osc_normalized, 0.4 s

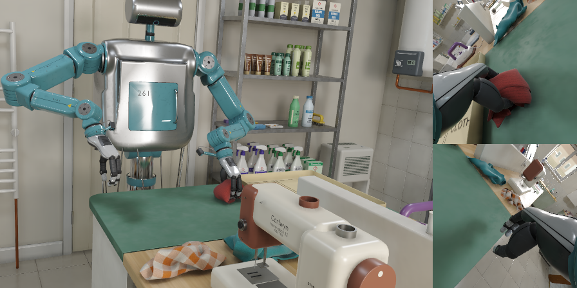R 464 -251 982, 0 0 -100, 96 29 0, 36, tips 15 22 124, 21 72 126, 4 72 126. L 408 209 876, 0 0 -100, -98 -22 0, 18, tips 15 -31 124, 21 -62 125, 4 -65 125. Base. Camera 1821 -576 1417, -87 44 -21, 44 90 7

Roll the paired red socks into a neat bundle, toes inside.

[0.000, 0.000, 0.000, 0.000, 0.000, 0.000, 0.26, 0.000, 0.000, 0.000, 0.000, 0.000, 0.000, 0.000, 0.000, 0.000, 0.005, 0.004, 0.099, 0.000, 0.000, 0.000, 0.60, 0.000, 0.007, 0.001, 0.000, 0.000, 0.000, 0.000, 0.000, 0.000, 0.000, 0.000, 0.000]
